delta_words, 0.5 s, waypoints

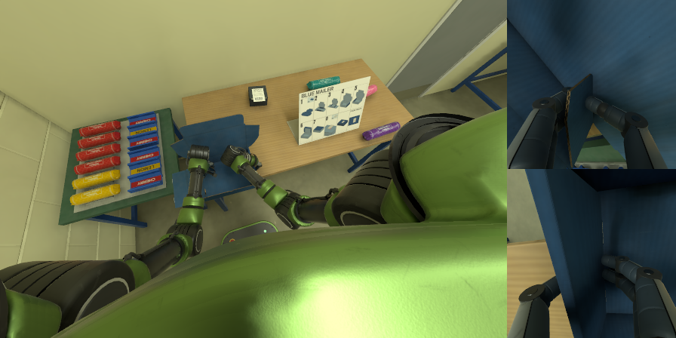R -10 869 378, 9 100 3, -96 9 -27, 28, tips 0 -23 144, 12 22 145, -12 22 146. L -249 866 379, 7 93 37, -48 36 -80, 0, tips 0 -1 137, 12 -13 147, -12 -12 146. Base. Camera 893, 0 91 41, 100 0 0

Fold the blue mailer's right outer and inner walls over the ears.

R right 4 down 1 tipaway 0 close 18t500511498i500490497m500490497 L right 1 down 3 tipaway 0t500491495i500519491m500513495 B500500500
